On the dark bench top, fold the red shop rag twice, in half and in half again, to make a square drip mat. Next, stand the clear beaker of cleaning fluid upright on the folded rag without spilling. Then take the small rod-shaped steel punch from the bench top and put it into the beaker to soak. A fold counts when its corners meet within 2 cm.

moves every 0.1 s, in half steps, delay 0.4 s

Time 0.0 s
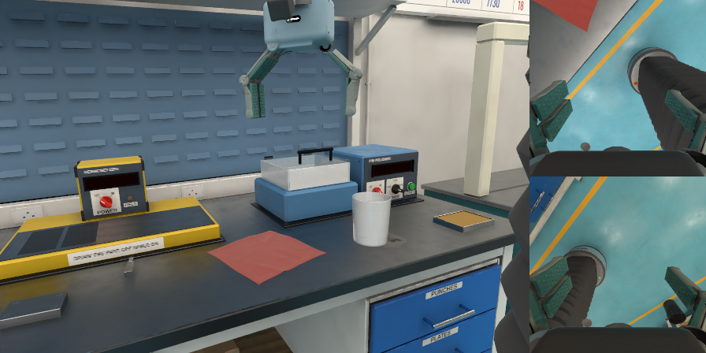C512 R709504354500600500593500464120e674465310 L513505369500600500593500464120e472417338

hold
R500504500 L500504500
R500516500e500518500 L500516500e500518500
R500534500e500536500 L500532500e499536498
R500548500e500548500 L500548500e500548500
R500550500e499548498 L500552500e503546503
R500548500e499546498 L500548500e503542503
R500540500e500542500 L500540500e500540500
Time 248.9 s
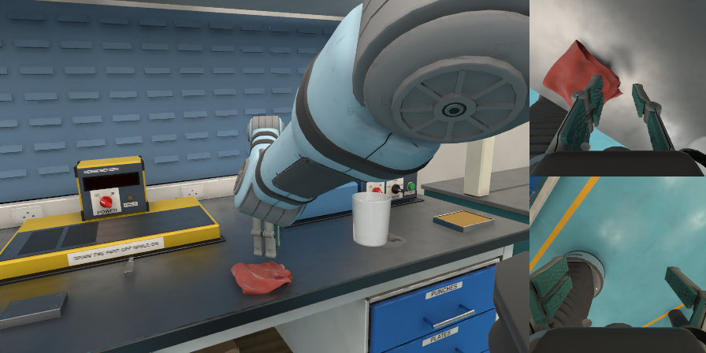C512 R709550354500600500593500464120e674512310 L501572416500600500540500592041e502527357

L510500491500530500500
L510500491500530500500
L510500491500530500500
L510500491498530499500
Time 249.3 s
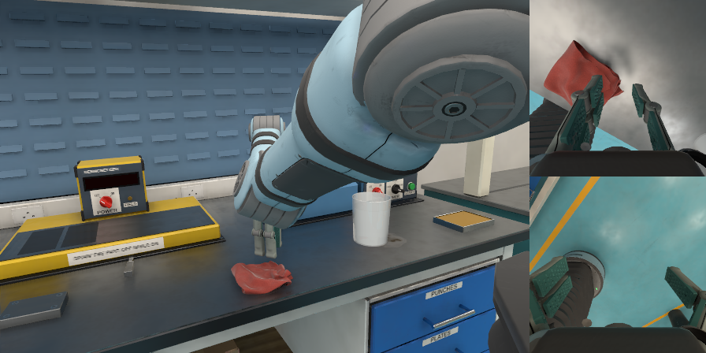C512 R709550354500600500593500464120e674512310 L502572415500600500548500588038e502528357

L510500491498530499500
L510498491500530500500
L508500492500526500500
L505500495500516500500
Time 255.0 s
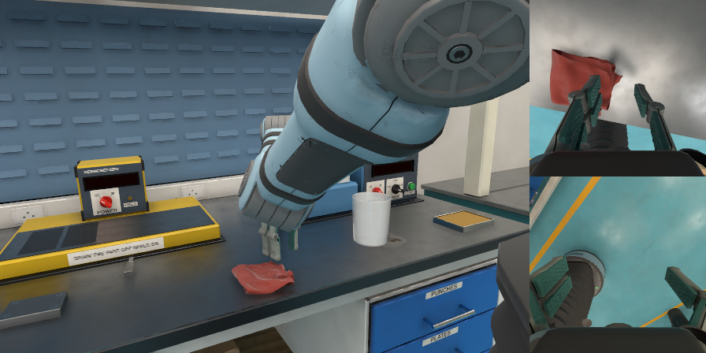C512 R709545354500600500593500464120e674506310 L507572413500600500578500562046e504528355

L495500505500534500500
L495500505500536500495
L495500505500536500500
L495500505500536500500
L495500505501536502500
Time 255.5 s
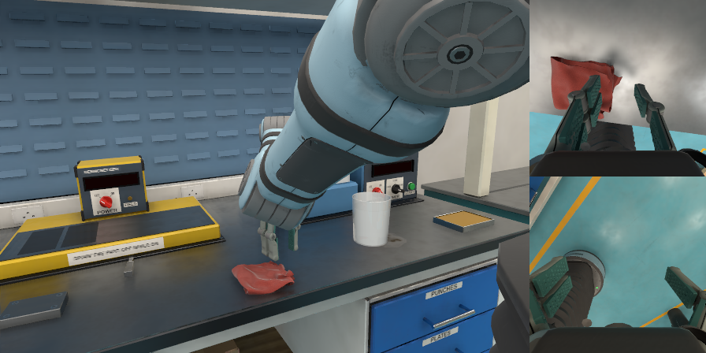C512 R709545354500600500593500464120e674506310 L507572414500600500585500553046e504527355

L495502505501536502497
L495500505502536499500
L495500505502534499500
L495500505500534500500
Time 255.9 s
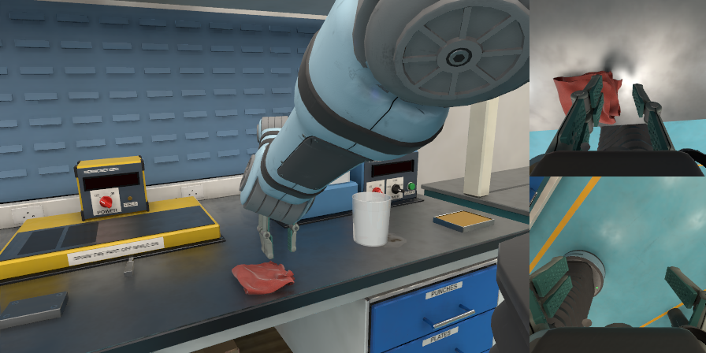C512 R709545354500600500593500464120e674506310 L505572415501600499596500528041e504526356

L495500505500534500496
L495502505500536500500
L496500507501534502500
L499500504501520502500
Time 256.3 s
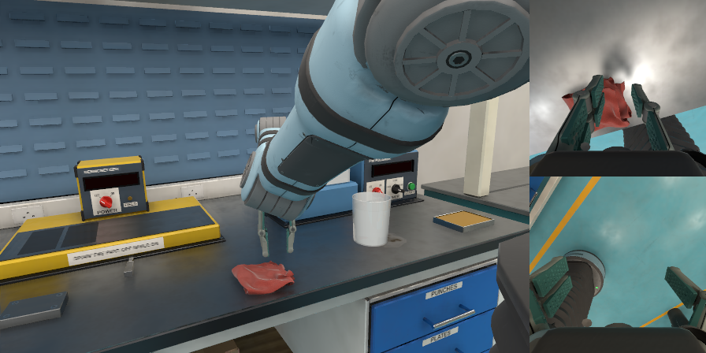C512 R709545354500600500593500464120e674506310 L504572416500600500600500501038e505525357

L500500500
hold
hold
L500506500501510502496
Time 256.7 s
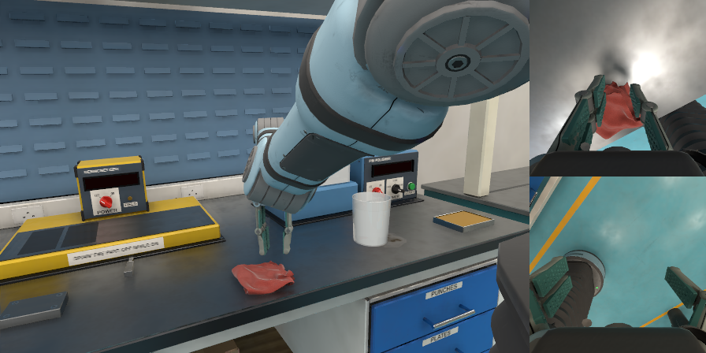C512 R709545354500600500593500464120e674506310 L503573417500600500597500474034e506523358

L500512500501522504492
L502516499503528503500
L502516499503526503500
L501518502503516503500
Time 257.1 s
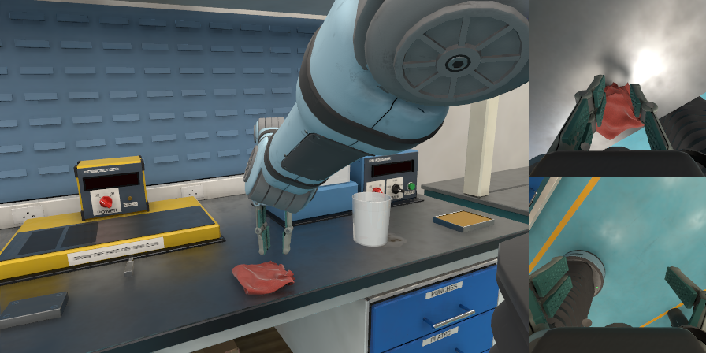C512 R709545354500600500593500464120e674506310 L503573418500600500596500471034e506523358

L500522500501506504500
L500522500
L502518499501498502495
L503510497
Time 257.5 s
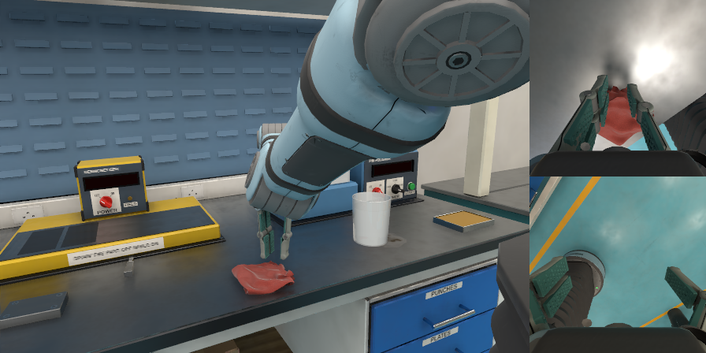C512 R709545354500600500593500464120e674506310 L504576418497600501589503455026e506525357

L505506496502500501490
L506506498
L504506499501500504495
L505506496502500506500
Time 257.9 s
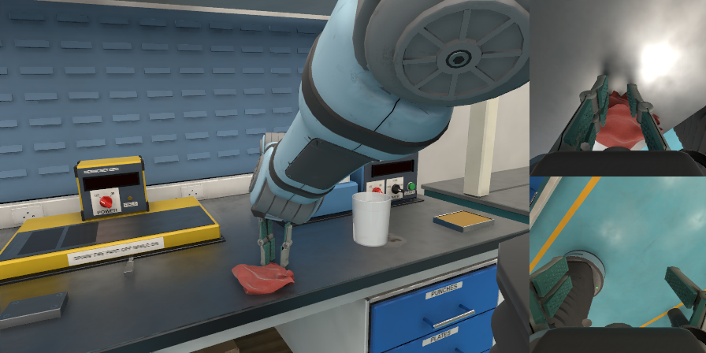C512 R709545354500600500593500464120e674506310 L504580418495600502588505453024e507526357

L505506496504500505500
L503506497
hold
hold
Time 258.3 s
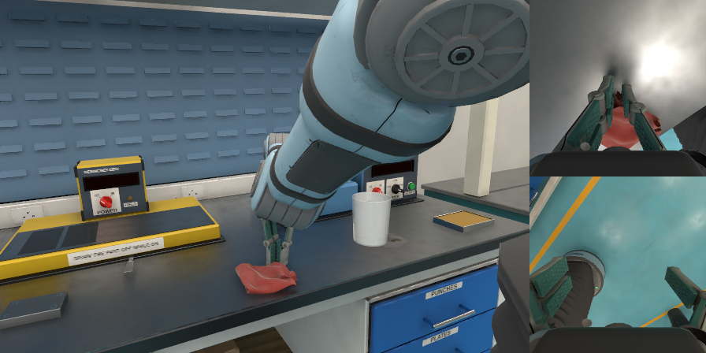C512 R709545354500600500593500464120e674506310 L505580417494600503588507453008e508528356

L500498500
L500490500500500500505
L496480501497500497500
L494472502495500491514
